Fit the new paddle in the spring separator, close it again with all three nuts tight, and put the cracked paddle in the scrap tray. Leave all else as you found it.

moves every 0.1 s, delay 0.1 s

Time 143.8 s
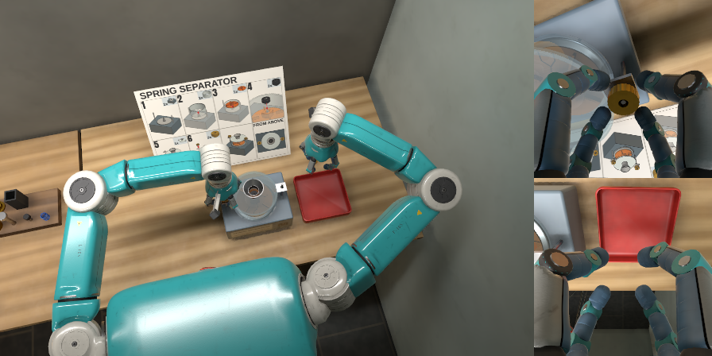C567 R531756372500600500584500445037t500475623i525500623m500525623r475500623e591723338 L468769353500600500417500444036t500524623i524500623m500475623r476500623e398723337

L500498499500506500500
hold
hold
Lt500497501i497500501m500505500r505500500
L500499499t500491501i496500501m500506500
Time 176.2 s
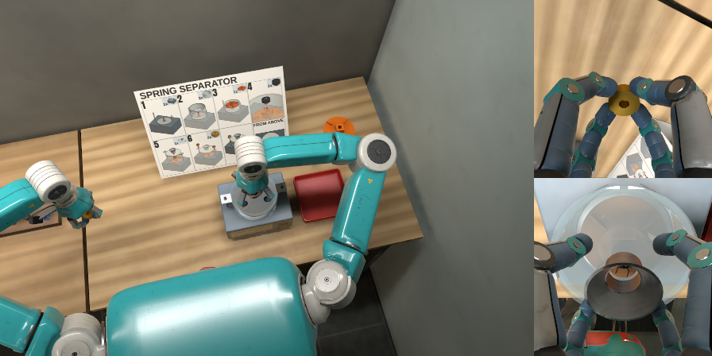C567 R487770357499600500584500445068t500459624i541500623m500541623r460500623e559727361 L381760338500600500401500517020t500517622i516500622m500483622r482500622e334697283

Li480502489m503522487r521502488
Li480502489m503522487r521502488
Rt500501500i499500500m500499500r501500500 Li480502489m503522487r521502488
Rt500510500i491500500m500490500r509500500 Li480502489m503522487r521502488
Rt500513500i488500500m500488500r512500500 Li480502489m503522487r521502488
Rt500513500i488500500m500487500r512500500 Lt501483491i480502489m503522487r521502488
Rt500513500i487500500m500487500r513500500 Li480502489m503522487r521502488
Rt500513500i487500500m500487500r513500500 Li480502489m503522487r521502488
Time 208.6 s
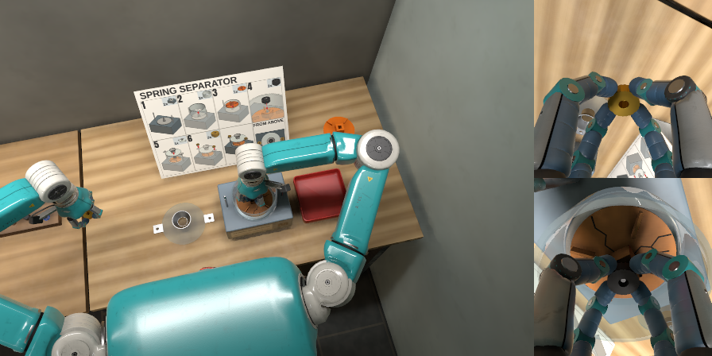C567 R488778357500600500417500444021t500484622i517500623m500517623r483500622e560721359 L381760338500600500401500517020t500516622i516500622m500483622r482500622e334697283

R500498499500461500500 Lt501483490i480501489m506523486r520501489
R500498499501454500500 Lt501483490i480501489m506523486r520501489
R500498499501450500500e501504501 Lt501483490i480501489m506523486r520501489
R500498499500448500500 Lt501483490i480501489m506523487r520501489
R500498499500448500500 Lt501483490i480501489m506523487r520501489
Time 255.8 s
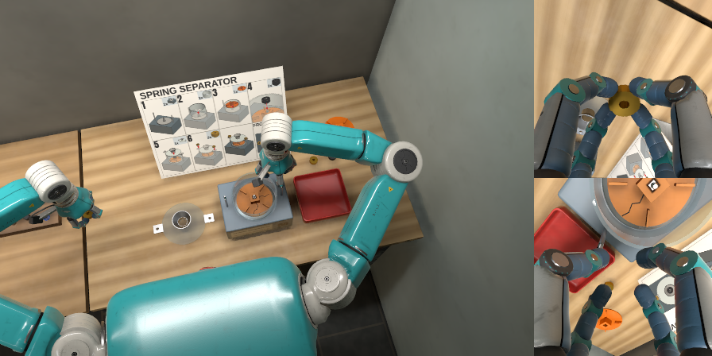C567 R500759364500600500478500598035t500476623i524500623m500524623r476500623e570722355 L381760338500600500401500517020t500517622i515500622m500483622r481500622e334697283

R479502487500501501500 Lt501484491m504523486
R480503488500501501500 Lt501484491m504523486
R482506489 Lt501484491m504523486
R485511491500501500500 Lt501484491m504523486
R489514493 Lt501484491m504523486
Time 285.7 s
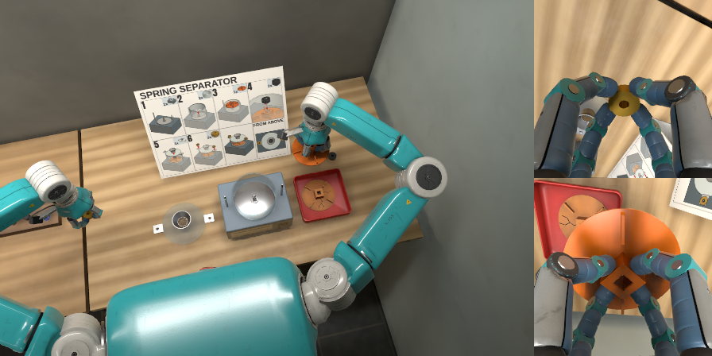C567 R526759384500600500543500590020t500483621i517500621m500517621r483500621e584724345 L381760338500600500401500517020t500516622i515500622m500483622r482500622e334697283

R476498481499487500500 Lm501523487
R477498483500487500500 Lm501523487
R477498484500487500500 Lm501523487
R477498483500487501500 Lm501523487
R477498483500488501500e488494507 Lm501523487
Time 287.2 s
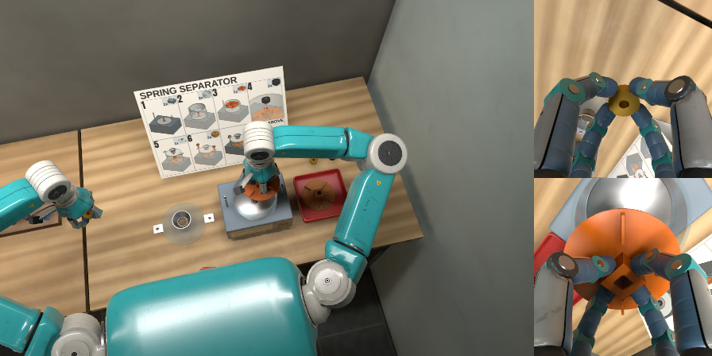C567 R491760359500600500480500598020t500483621i517500621m500517621r483500621e561722359 L381760338500600500401500517020t500516622i515500622m500483622r482500622e334697283

R492511493
R495512495
R497512497
R499511498
R500510499
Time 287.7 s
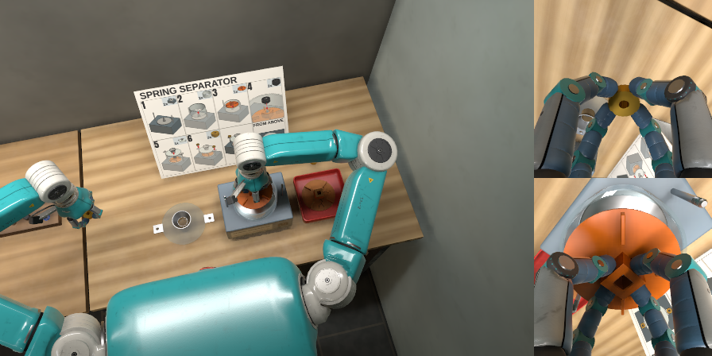C567 R488767356500600499479501598020t500483621i517500621m500517621r483500621e559725361 L381760338500600500401500517020t500516622i515500622m500483622r482500622e334697283

R500508499
R500504499
hold
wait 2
R501500499i482499491m499482490
R501502500
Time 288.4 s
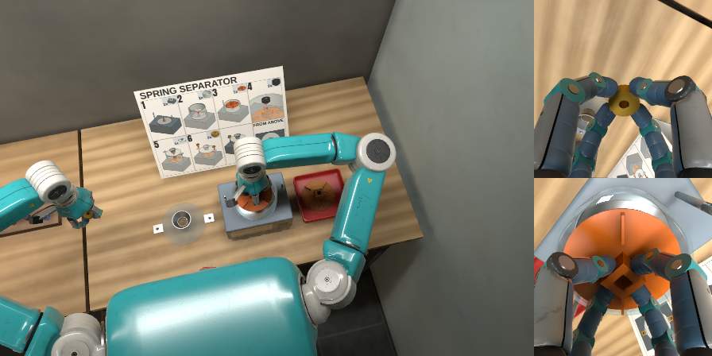C567 R488770356500600499479501598020t500483621i517500621m500517621r483500621e559727361 L381760338500600500401500517020t500516622i515500622m500483622r482500622e334697283

R501503501
R501502501
R501502500
R501503499
R501503499
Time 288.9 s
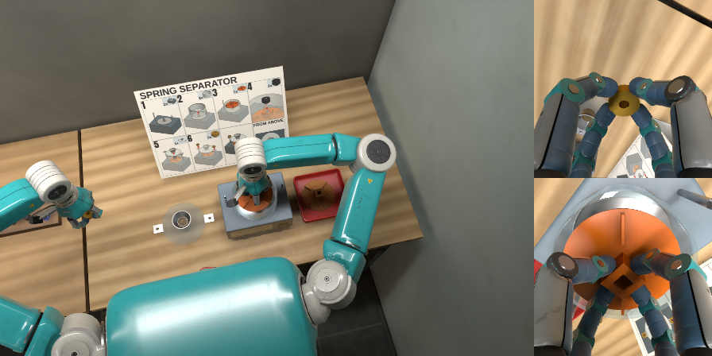C567 R488772357500600499479501598020t500483621i517500621m500517621r483500621e560728361 L381760338500600500401500517020t500516622i515500622m500483622r482500622e334697283

R500502500
R500502500
R500502499
R500502499
R500502499
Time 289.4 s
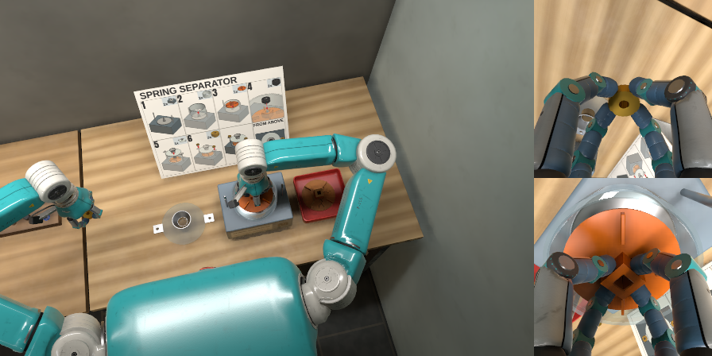C567 R488774357500600500479500598020t500483621i517500621m500517621r483500621e560729361 L381760338500600500401500517020t500516622i515500622m500483622r482500622e334697283

R500503499
R500503499
R501502499
R501502499
R500502499
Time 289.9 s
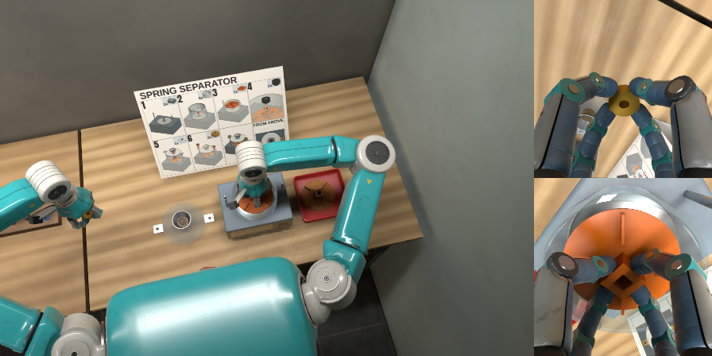C567 R488776357500600499479501598020t500483621i517500621m500517621r483500621e560730361 L381760338500600500401500517020t500516622i515500622m500483622r482500622e334697283

R500501499
R500501499
R500502499
R500502499
R501502499
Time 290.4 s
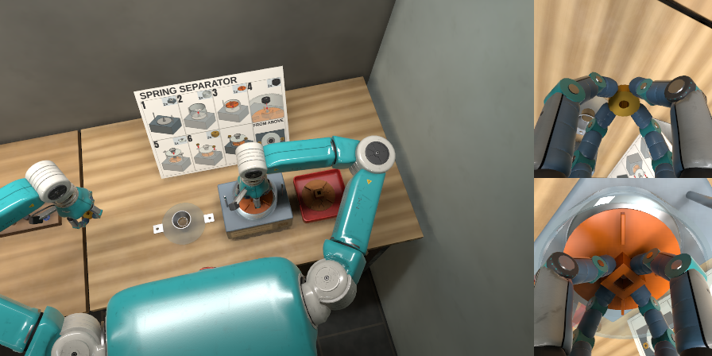C567 R488778357500600499479501598020t500483621i517500621m500517621r483500621e560731361 L381760338500600500401500517020t500516622i515500622m500483622r482500622e334697283

R501503499
R501503499
R501502499
R501502499
R501502499
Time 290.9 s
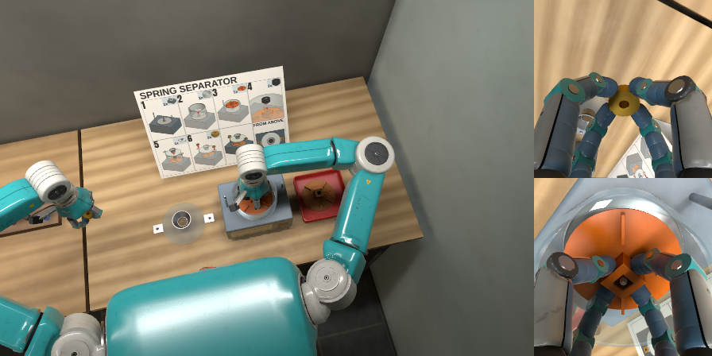C567 R488780357500600500479500598020t500483621i517500621m500517621r484500621e560733361 L381760338500600500401500517020t500516622i515500622m500483622r482500622e334697283

R501502499
R501503499
R501503500
R501503500
R501503500
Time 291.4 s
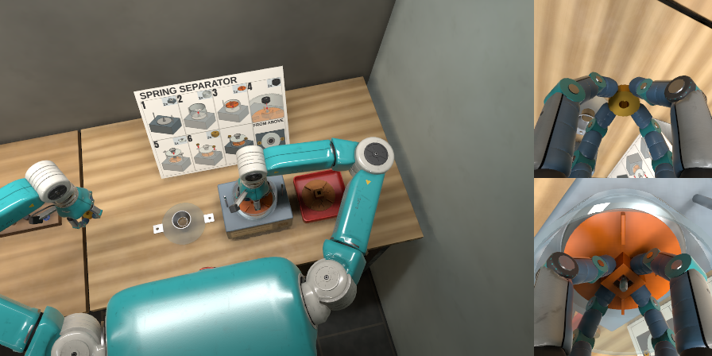C567 R488782357500600499479501598020t500483621i517500621m500517621r484500621e560734361 L381760338500600500401500517020t500516622i515500622m500483622r482500622e334697283

R501502500
R501502500
hold
R500499499
hold
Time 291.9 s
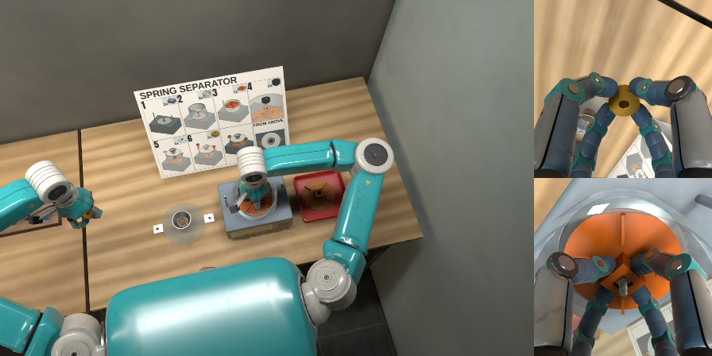C567 R488783357500600500479500598020t500483621i517500621m500516621r483500621e560734361 L381760338500600500401500517020t500516622i515500622m500483622r482500622e334697283

R501499499
hold
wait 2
Rt500511494i484499492m499485492r517499490
Rt500505498i493500497m500493497r507500497
Rt500499500i501500500m500501500r499500500
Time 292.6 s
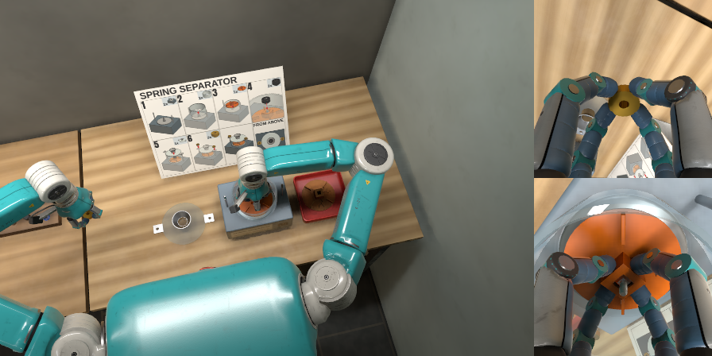C567 R488783357500600500479500598021t500483621i517500621m500517621r483500621e560734361 L381760338500600500401500517020t500516622i515500622m500483622r482500622e334697283

Rt500498500i502500500m500502500r498500500
Rt500498500i502500500m500502500r498500500
hold
hold
Li480499489r521499489
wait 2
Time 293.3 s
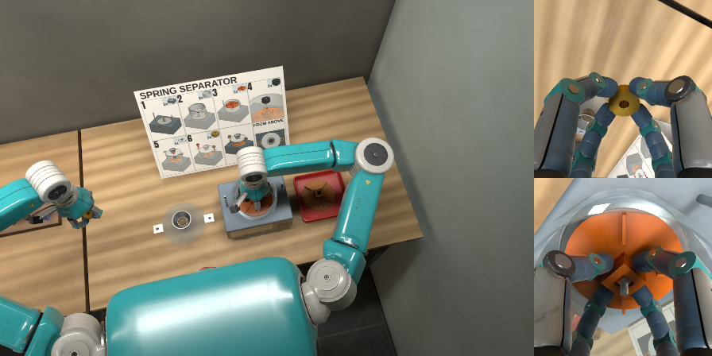C567 R488783357500600499479501598026t500480622i520500622m500520621r481500622e560734361 L381760338500600500401500517020t500516622i515500622m500483622r482500622e334697283

R500491500
R500484500
R500481499 Li480499488r521499489
R501481498t500499500i501500500m500501500r499500500
R501481499t500498501i502500501m500503501r497500501
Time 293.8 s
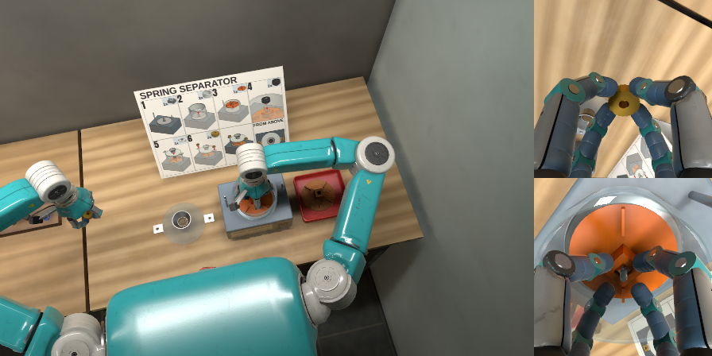C567 R488777357500600500479500598026t500480622i520500622m500520621r481500622e560731361 L381760338500600500401500517020t500516622i515500622m500483622r482500622e334697283

R500482499t500497501i503500501r496500501
R499488499t500497501m500503501
R500495499i502500501
Rm500502501r498500501
hold
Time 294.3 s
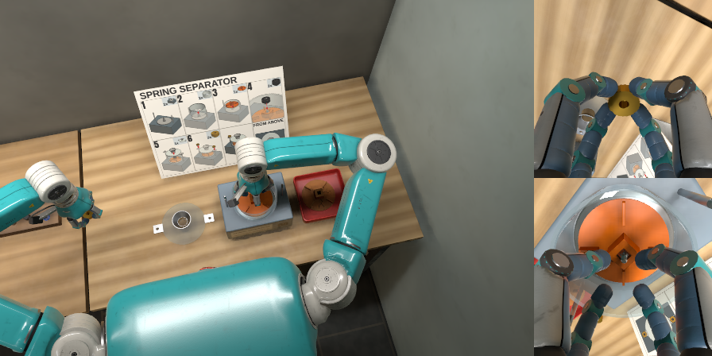C567 R488771357500600499479501598033t500476623i524500623m500523623r476500623e560728361 L381760338500600500401500517020t500516622i515500622m500483622r482500622e334697283

R500498499
R500494499
R501490499
R501486500
R501484501500499500500
R504483501 Li480499488r521499489
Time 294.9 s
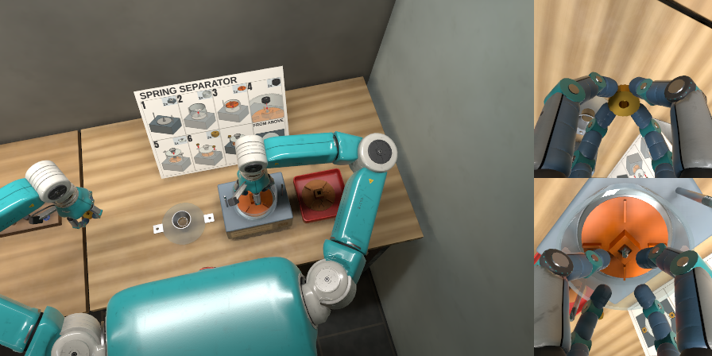C567 R488768357500600500479500598034t500476623i524500623m500524623r476500623e560726361 L381760338500600500401500517020t500516622i515500622m500483622r482500622e334697283

R508483502 Li480499488r521499489
R512484505500499500500 Li480499488r521499489
R516487508 Li480499488r521499489
R519491509 Li480499488r521499489
R521496510500499500500 Li480499488m500523486r521499489
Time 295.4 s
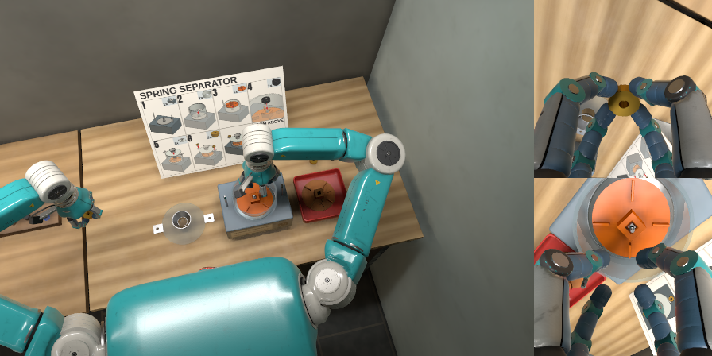C567 R494760360500600499478501597034t500476623i524500623m500524623r476500623e566723357 L381760338500600500401500517020t500516622i515500622m500483622r482500622e334697283

R523498512 Li480499488r521499489
R524499513500499500500 Li480499488r521499489
R524500513500499500500 Li480499488r521499489
R524501514500498500500e520499487 Li480499488r521499489
R525503515 Li480499488r521499489
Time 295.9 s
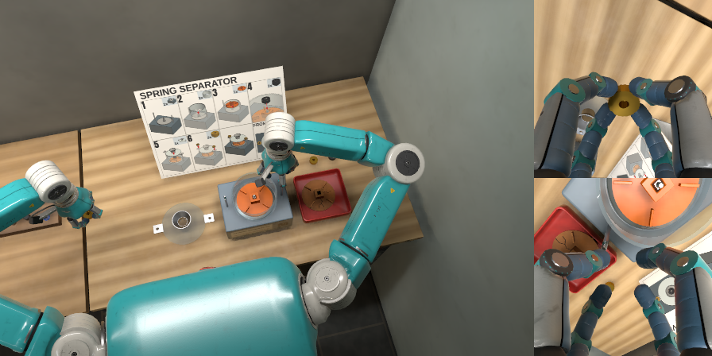C567 R507760367500600499476501597034t500476623i524500623m500524623r476500623e577724351 L381760338500600500401500517020t500516622i515500622m500483622r482500622e334697283

R525503516 Li480499488r521499489
R525505517501499500500 Li480499488r521499489
R525507518501498500500 Li480499488r521499489
R525509519 Li480499488r521499489
R525510519500499499500 Li480499488r521499489
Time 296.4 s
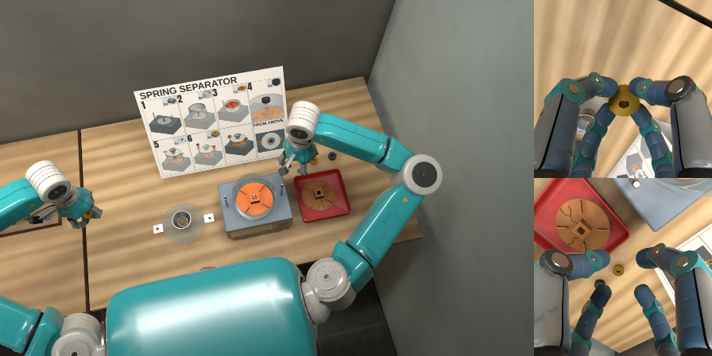C567 R520763376500600499473500596034t500476623i524500623m500524623r476500623e585726345 L381760338500600500401500517020t500516622i515500622m500483622r482500622e334697283

R524511520500498499500 Li480499488r521498489
R522511520 Li480498488r521498489
R523511520500499500500 Li480498488r521498489
R523511520501499500500 Li480498488r521498489
R522511519501499500500 Li480498488r521498489
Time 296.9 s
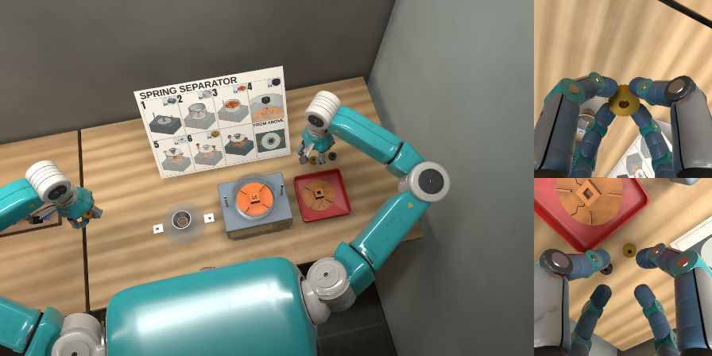C567 R533770387500600499471501596034t500476623i524500623m500524623r476500623e588729342 L381760338500600500401500517020t500516622i515500622m500483622r482500622e334697283

R522510518500498500500 Li480498488r521498489
R521510518 Li480498488r521498489
R519511518501499500500 Li480498488r521498489
R517515515501499500500 Li480498488r521498489
R516518512500499500500 Li480498488r521498489
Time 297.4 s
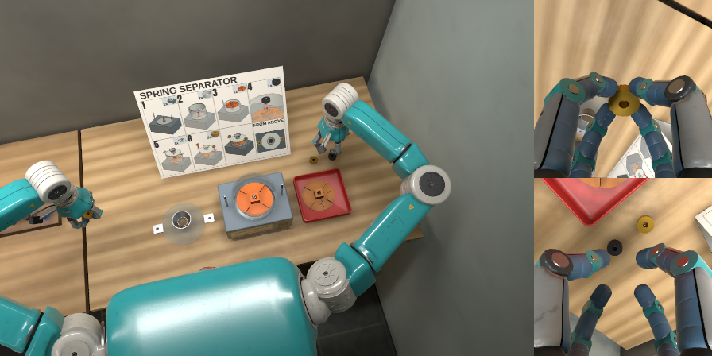C567 R543776396500600499468501595034t500476623i524500623m500524623r476500623e589731341 L381760338500600500401500517020t500516622i515500622m500483622r482500622e334697283

R512521509500499500500 Li480498488r521498489
R508522507 Li480498488r521498489
R505522504 Li480498488r521498489
R503521502 Li480498488r521498489
R501520500 Li480498488r521498489
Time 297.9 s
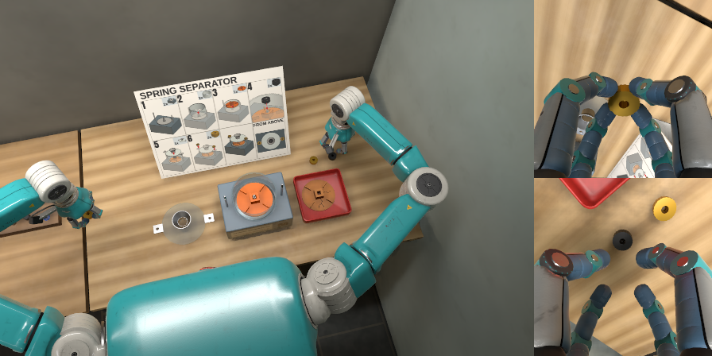C567 R549787401500600499467501594034t500476623i524500623m500524623r476500623e590736342 L381760338500600500401500517020t500516622i515500622m500483622r482500622e334697283

R500518500 Li480498488r521498489
R500517499 Li480498488r521498489
R500515499 Li480498488r521498489
R500512499 Li480498488r521498489
R500509499 Li480498488r521498489
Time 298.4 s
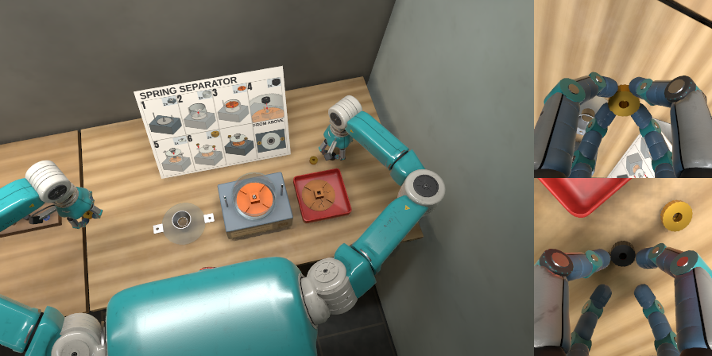C567 R550799402500600499467501594034t500476623i524500623m500524623r476500623e590740342 L381760338500600500401500517020t500516622i515500622m500483622r482500622e334697283

R500505499 Li480498488r521498489
Li480498488r521498489
Li480498488r521498489
Li480498488r521498489
R500499499 Li480498488r521498489
R500501500 Li480498488r521498489
R500503500 Li480498488r521498489
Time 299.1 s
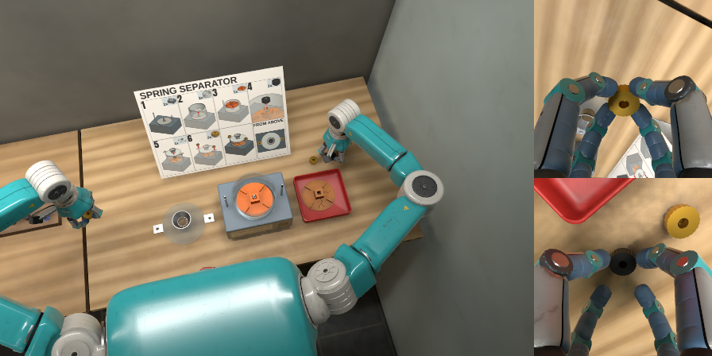C567 R549801402500600499467501594034t500476623i524500623m500524623r476500623e590741342 L381760338500600500401500517020t500516622i515500622m500483622r482500622e334697283

R500504500 Li480498488r521498489
R500504499 Li480498488r521498489
R500504499501499500500 Li480498488r521498489
R500504499 Li480498488r521498489
R500504499 Li480498488r521498489
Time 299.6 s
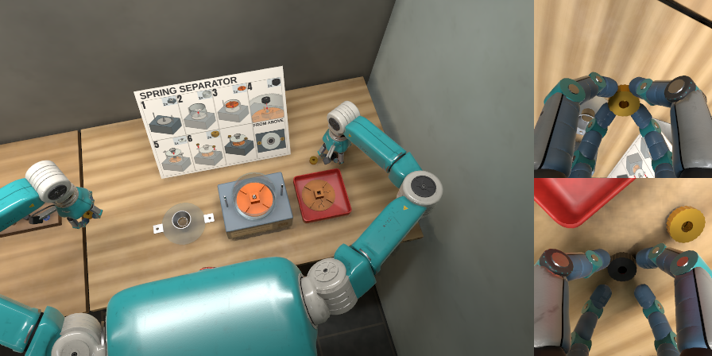C567 R549804402500600500466500594034t500476623i524500623m500524623r476500623e590742342 L381760338500600500401500517020t500516622i515500622m500483622r482500622e334697283

R500505499e499499501 Li480498488r521498489
R500505499 Li480498488r521498489
R500504499 Li480498488r521498489
R500503499 Li480498488r521498489
Li480498488r521498489
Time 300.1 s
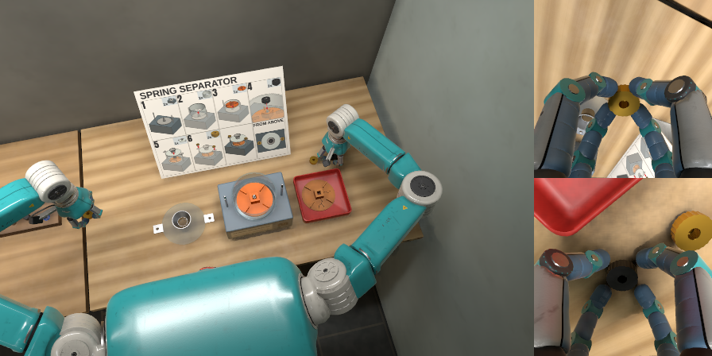C567 R549807401500600500466500594034t500476623i524500623m500524623r476500623e589743342 L381760338500600500401500517020t500516622i515500622m500483622r482500622e334697284

Li480498488r521498489
Li480498488r521498489
Ri499500500m500499500r501500500 Li480498488r521498489
Rt500504500i495500500m500495500r505500500 Li480498488r521498489
Li480498488r521498489
Rt500504500i495500500m500495500r506500500 Li480498488r521498489
Rt500504500i495500500m500495500r506500500 Li480498488r521498489
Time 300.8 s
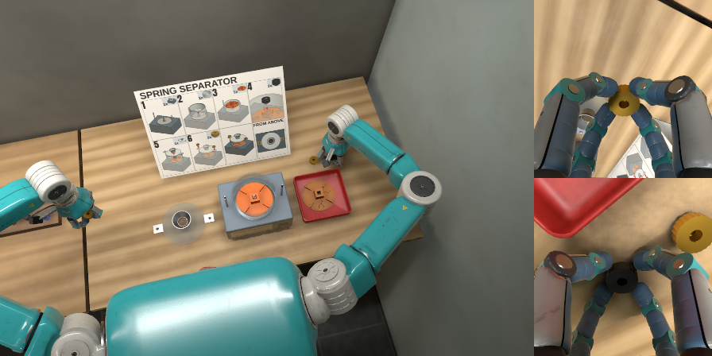C567 R549807402500600500466500594026t500480623i520500623m500520623r480500623e589743342 L381760338500600500401500517020t500516622i515500622m500483622r482500622e334697284

Rt500504500i495500500m500495500 Li480498488r521498489
Rt500501500i498500499m500498499r502500499 Li480498488r521498490
Rt500506497i489500495m500489495r512500494 Li480498488r521498490
Rt500513493i480500489m500480489r521500488 Li480498488r521498489
Rt500516491i476500486m500476486r525500485 Li480498488r521498489
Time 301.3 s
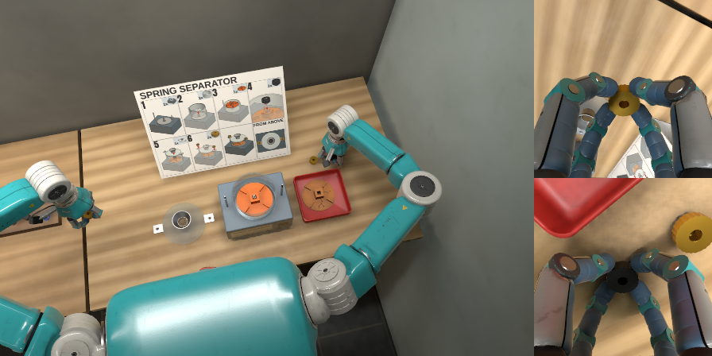C567 R549807402500600500466500594021t500482623i517500623m500517623r483500623e589743342 L381760338500600500401500517020t500516622i515500622m500483622r482500623e334697284

Ri476500486m500477486 Li480498488r521498488
Ri477500486 Li480498488r521498488
Li480498488r521498488
Li480498488r521498489
Li480498488r521498489
Li480498488r521498489
Li480498488r521498489
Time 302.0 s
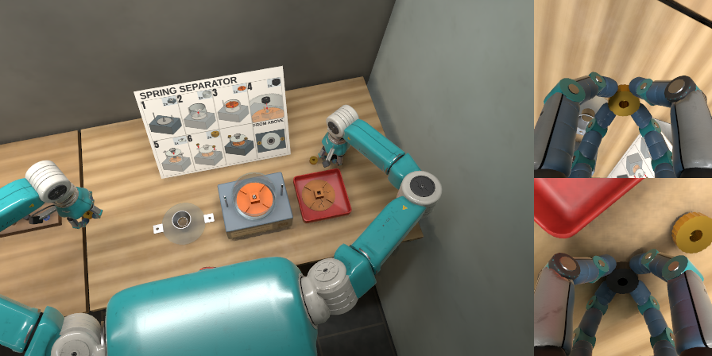C567 R549807402500600500466500594020t500483622i517500623m500516623r483500623e589743342 L381760338500600500401500517020t500516622i515500622m500483622r482500623e334697284

Li480498488r521498489
R500495500 Li480498488r521498489
R500491500 Li480498488r521498489
R500487500 Li480498488r521498489
R500484499 Li480498488r521498489
R501482499 Li480498488r521498489
R501481499 Li480498488r521498489
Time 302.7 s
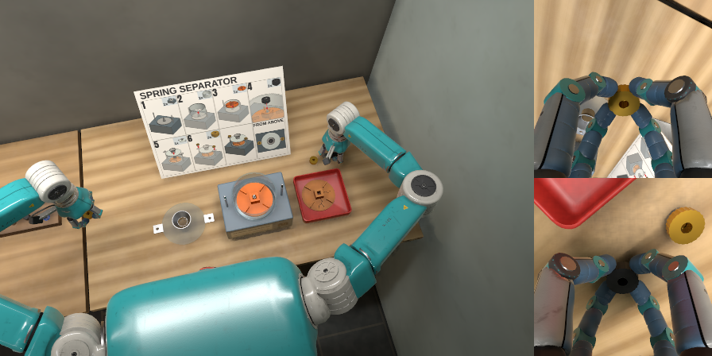C567 R549802402500600500466500594020t500483622i517500623m500516623r483500623e590740342 L381760338500600500401500517020t500516622i515500622m500483622r482500623e334697284

R500479499 Li480498488m500523487r521498489
R500478499 Li480498488r521498489
R500476499500499500500 Li480498488r521498489
R499474499500497500500 Li480498488r521498489
R498474498500495500500 Li480498488r521498489
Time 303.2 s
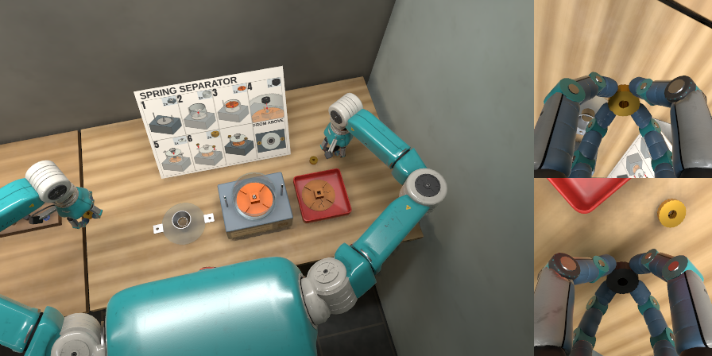C567 R549791402500600500465500594020t500483622i517500623m500516623r483500623e590736341 L381760338500600500401500517020t500516622i515500622m500483622r482500623e334697284

R496473496500493500500 Li480498488r521498489
R492473492500491500500 Li480498488r521498489
R488475489500491500500 Li480498488r521498488
R485478486500491500500 Li480498488r521498488
R482481484500490500500 Li480498488r521498488
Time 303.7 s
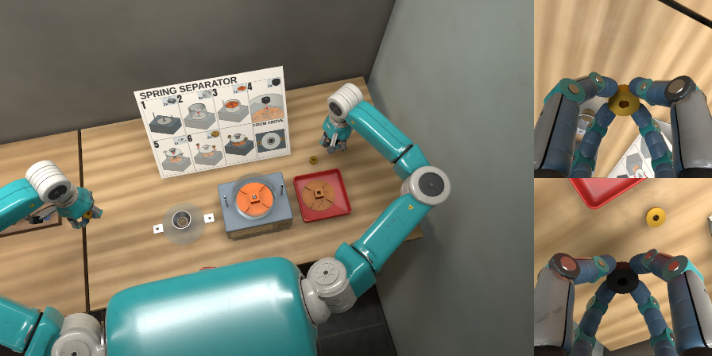C567 R546779399500600500453500589020t500483622i517500623m500516623r483500623e590732341 L381760338500600500401500517020t500516622i515500622m500483622r482500623e334697284

R480484482500490500500 Li480498488r521498489
R479486481500490500500 Li480498488r521498489
R479487480500490500500 Li480498488r521498489
R479486479500489500500 Li480498488r521498489
R478486478499489500500 Li480498488r521498488
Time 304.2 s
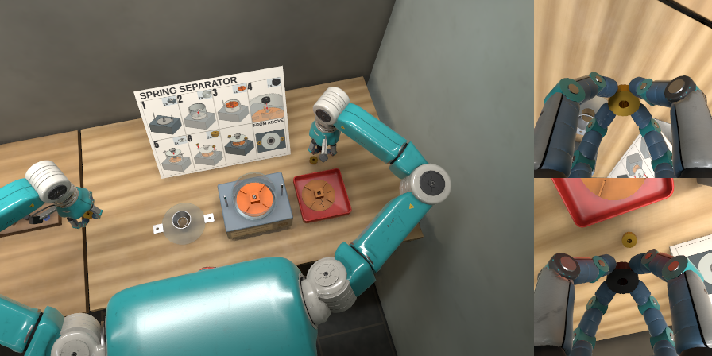C567 R535771390500600501438500578020t500483622i517500623m500516623r483500623e588729342 L381760338500600500401500517020t500516622i515500622m500483622r482500623e334697284

R477486478499490500500 Li480498488r521497488
R477487480500490500500 Li480498488r521497488
R477487480500489500500 Li480498488r521497488
R476487480500489500500e490494508 Li480497488r521497489
R476488480500490500500 Li480497488r521497489
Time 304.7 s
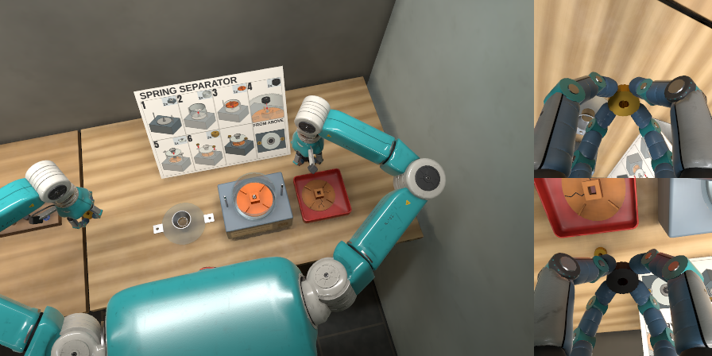C567 R521763378500600500422500563020t500483622i517500623m500516623r483500623e583726346 L381760338500600500401500517020t500516622i515500622m500483622r482500623e334697284

R475490481500490501500 Li480497488r521497488
R475493481499490501500 Li480497488r521497488
R475495482499490500500 Li480497488r521497488
R475496483500490500500 Li480497488r521497488
R476497484500491500500 Li480497488r521497488
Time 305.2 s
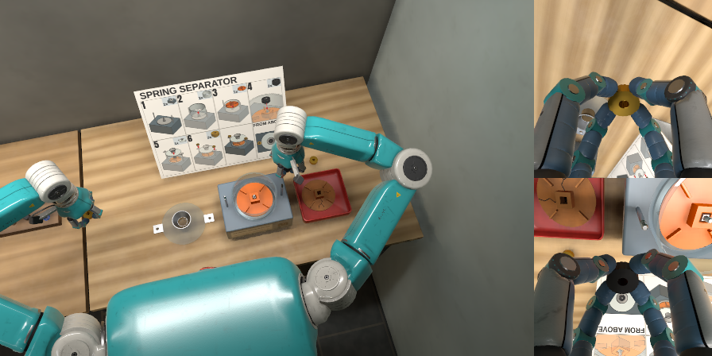C567 R509760369500600500413500548020t500483622i517500623m500516623r483500623e576725352 L381760338500600500401500517020t500516622i515500622m500483622r482500623e334697283

R477498485500491500500 Li480497488r521497488
R477499486500491500500 Li480497488r521497488
R478500487500492500500 Li480497488r521497488
R480502488500493501500 Li480497488r521497488
R481504489500494501500e483500507 Li480497488r521497488
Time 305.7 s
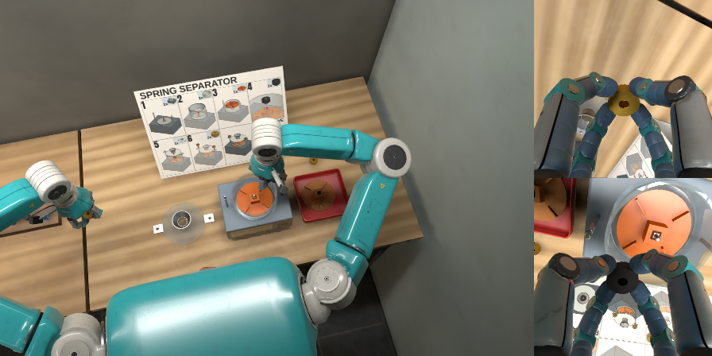C567 R495760361500600500405500532020t500483622i517500623m500516623r483500623e564726359 L381760338500600500401500517020t500516622i515500622m500483622r482500623e334697283

R484506491i477499486m500478487r523499487 Li480497488r521497488
R487509492500499500500 Li480497488r521497488
R492512494 Li480497488r521497488
R497513497 Li480497488r521497488
R499513498 Li480497488r521497488
